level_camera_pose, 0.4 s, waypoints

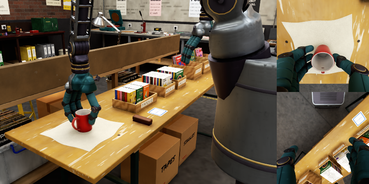R 411 291 1500, 0 100 0, -98 0 -20, 202, tips 0 -119 232, 37 116 235, 0 116 235, -37 116 235. L -266 510 1076, 0 100 0, 83 0 -56, 74, tips 0 52 232, 37 -48 235, 0 -50 235, -37 -48 235. Camera 580, 0 33 94, 100 -1 0
R603573625500600500402500480202t500500500i500500500m500500500r500500500 L434628519500600500583500444074t500500500i500500500m500500500r500500500

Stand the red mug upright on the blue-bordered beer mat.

Lt500501500i500510500r500510500
